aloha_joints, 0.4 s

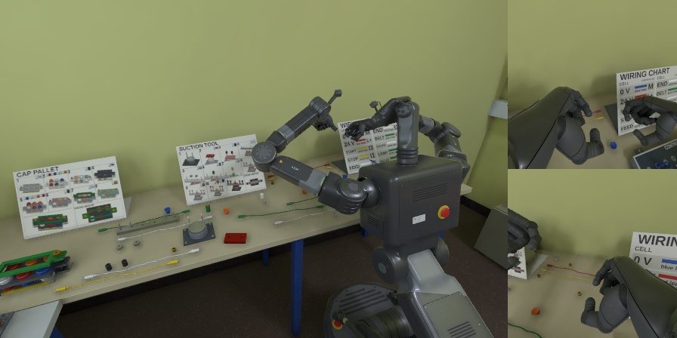R joints 110 49 -63 123 -99 72 -87, 473 -53 1029, 0 65 -76, 100 0 -1, 12, tips 17 28 107, 17 66 108, 6 44 74, -9 40 66, -22 39 59. L joints 124 45 -67 114 90 -74 91, 473 46 1098, 0 -64 -77, -100 0 0, 12, tips 17 -28 107, 17 -66 108, 6 -43 74, -10 -40 66, -21 -39 59. Torso joints 139. Base. Camera -520 705 1496, 86 -22 -46, -28 -96 -6
[2.170, 0.788, -1.172, 1.995, 1.576, -1.290, 1.583, 0.12, 0.017, -0.028, 0.107, 0.017, -0.066, 0.108, 0.006, -0.043, 0.074, -0.010, -0.040, 0.066, -0.021, -0.039, 0.059, 1.927, 0.848, -1.094, 2.149, -1.730, 1.256, -1.515, 0.12, 0.017, 0.028, 0.107, 0.017, 0.066, 0.108, 0.006, 0.044, 0.074, -0.009, 0.040, 0.066, -0.022, 0.039, 0.059, 0.139, 0.000, 0.000, 0.000]

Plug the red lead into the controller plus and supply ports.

[2.173, 0.791, -1.194, 1.980, 1.569, -1.331, 1.564, 0.16, 0.017, -0.025, 0.107, 0.017, -0.069, 0.108, 0.006, -0.044, 0.074, -0.010, -0.040, 0.065, -0.021, -0.039, 0.059, 1.926, 0.867, -1.086, 2.155, -1.715, 1.256, -1.526, 0.17, 0.017, 0.024, 0.107, 0.017, 0.069, 0.108, 0.006, 0.044, 0.074, -0.009, 0.040, 0.065, -0.021, 0.039, 0.058, 0.139, 0.000, 0.000, 0.000]
